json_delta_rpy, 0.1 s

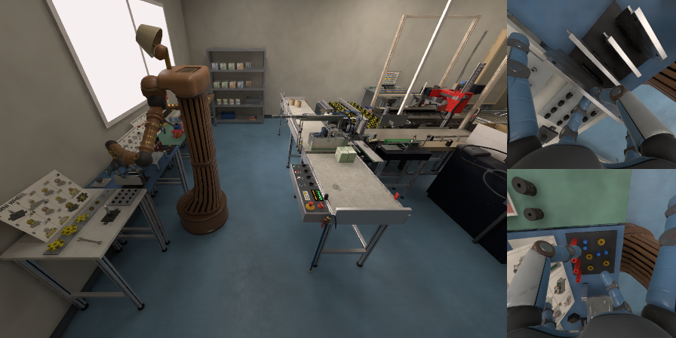R 418 -383 199, 0 0 -100, -66 75 0, 60, tips 0 -40 178, 146 0 157, 0 40 179, -146 0 157. L 452 384 141, 0 2 -100, -1 -100 -2, 2, tips 0 10 178, 134 0 167, 0 -12 178, -135 0 167. Base. Camera -602 1650 1101, -1 -82 -58, -100 1 0

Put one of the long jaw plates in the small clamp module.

{"left": {"position": {"x": -0.2, "y": -4.2, "z": 24.2}, "rotation": {"roll": 0.0, "pitch": 0.2, "yaw": -1.0}, "grip": 0.00, "index": {"index_x": -2.3, "index_y": 0.0, "index_z": 1.7}, "ring": {"ring_x": 2.1, "ring_y": 0.0, "ring_z": 1.1}}}
